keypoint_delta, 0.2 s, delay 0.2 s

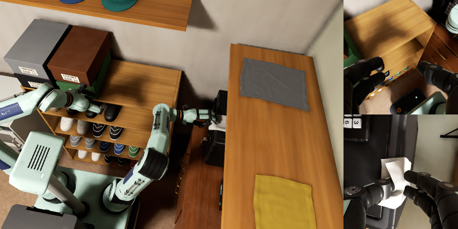R 294 1090 674, 97 25 4, 25 -97 1, 7, tips 0 -16 176, 15 15 178, -15 14 178. L -276 926 649, 41 77 50, 77 0 -63, 59, tips 0 42 177, 15 -40 178, -15 -40 178. Camera 1398, 6 84 54, 100 -7 0

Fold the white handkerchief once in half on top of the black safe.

R500500500502493500499507500t500506500i500492500m500492500 L500500500504500497497500503t500500500i500500500m500500500
